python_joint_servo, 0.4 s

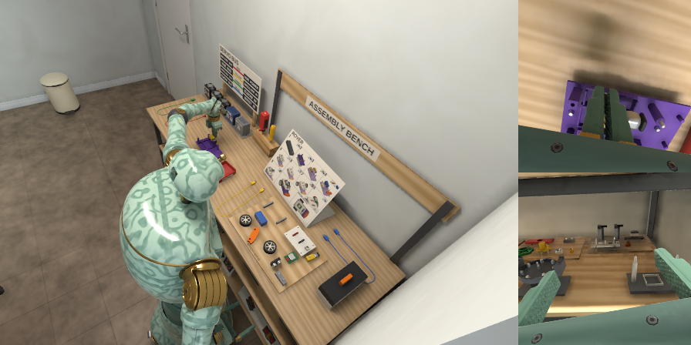R joints -19 39 -59 83 35 79 113, 207 -217 734, 96 26 -7, 27 -94 19, 110. L joints 77 88 -93 53 -101 85 -46, 303 738 926, 0 -1 -100, 26 -97 1, 4. Torso joints 355. Base. Camera 40 -531 2033, 28 61 -74, 94 -32 9
right.servo_j([-0.337, 0.679, -1.022, 1.443, 0.618, 1.372, 1.979])
right.gripper.move(0.110)
left.servo_j([1.336, 1.528, -1.625, 0.927, -1.758, 1.483, -0.808])
left.gripper.move(0.004)
torso.move(0.355)
base.move(0.000, 0.000, 0.000)

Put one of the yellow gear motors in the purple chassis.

left.servo_j([1.331, 1.518, -1.627, 0.906, -1.748, 1.480, -0.827])
left.gripper.move(0.000)
